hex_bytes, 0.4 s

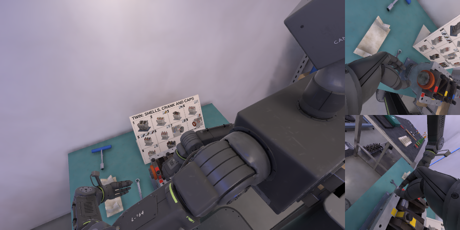R -32 745 351, 1 100 0, -89 1 -47, 0, tips 13 32 104, 13 48 105, 6 38 53, -8 35 47, -18 35 43. L -223 779 352, 89 27 37, 41 -83 -37, 30, tips 13 -18 105, 17 -61 105, 4 -61 105, -11 -61 102, -23 -63 92. Base. Camera 976, -3 72 70, 100 4 0

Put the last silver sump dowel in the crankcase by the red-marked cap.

7108F89348048017DFFFF8008008008008008008008008008008008008008008008037FC8008008008009E5800800800800800800800800800800800800800800800800800800
